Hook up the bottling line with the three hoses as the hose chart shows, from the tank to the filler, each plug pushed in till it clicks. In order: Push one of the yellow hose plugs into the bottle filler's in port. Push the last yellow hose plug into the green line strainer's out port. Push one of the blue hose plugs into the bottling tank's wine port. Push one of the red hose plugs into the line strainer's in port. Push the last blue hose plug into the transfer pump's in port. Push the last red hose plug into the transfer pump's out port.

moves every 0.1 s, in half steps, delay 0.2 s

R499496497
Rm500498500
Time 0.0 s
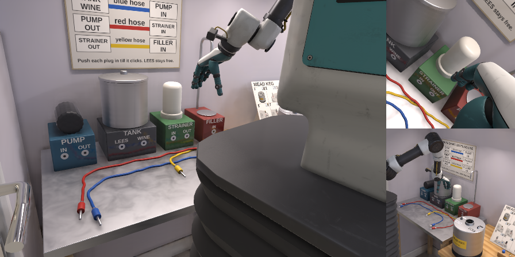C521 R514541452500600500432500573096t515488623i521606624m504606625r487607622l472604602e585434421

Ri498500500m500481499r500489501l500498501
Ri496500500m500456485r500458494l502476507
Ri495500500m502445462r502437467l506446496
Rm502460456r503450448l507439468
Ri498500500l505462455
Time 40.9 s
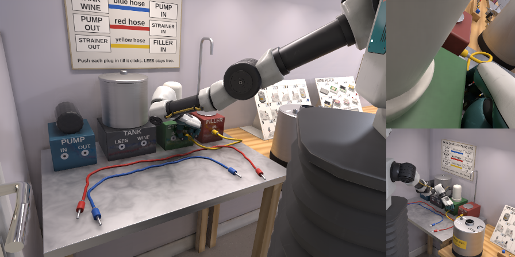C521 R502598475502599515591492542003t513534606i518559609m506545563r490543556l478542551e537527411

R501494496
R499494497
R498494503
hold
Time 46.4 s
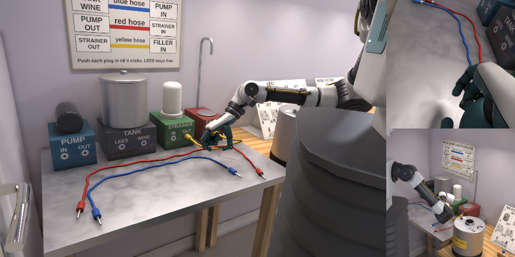C521 R528593438509596472403502475021t516522606i517571608m506544574r490540566l479539559e622536434

R534520492498460496500
R525524495499478497500
R516522498
hold
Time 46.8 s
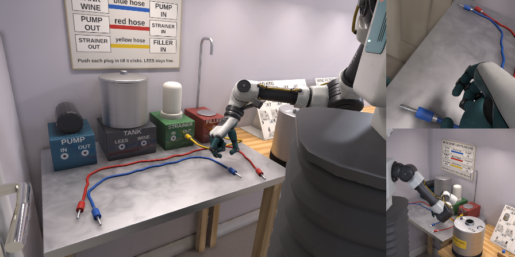C521 R536598436519595475415503447021t516522606i517571608m506544574r490540566l479539559e618538434

hold
R498498499
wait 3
R503506492
R506518487498498499500
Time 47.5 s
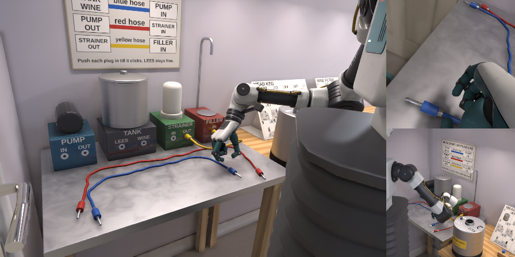C521 R536599436520595475415504447021t516522606i517571608m506544574r490540566l479539559e618538433

R511530481
R512534482497498501500
R511532483
R507524490500498500500
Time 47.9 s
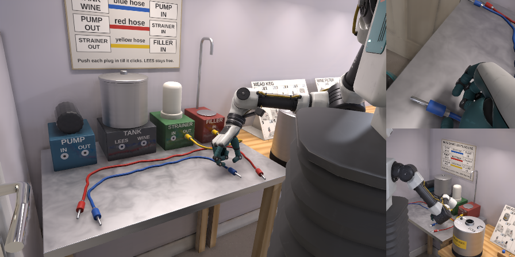C521 R539605433520594474416503446021t516522606i517571608m506544574r490540566l479539559e618541429

R505516493
R501508496
R499502497
hold
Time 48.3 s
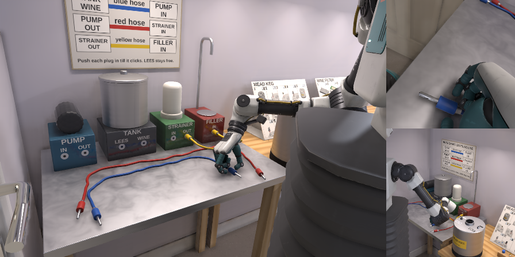C521 R539608432520594474416503445021t516522606i517571608m506544574r490540566l479539559e618543427

hold
R500498500t501505500i501495500
hold
R501498498i501495500
R501496498i500495500
Rt500501500i500495500
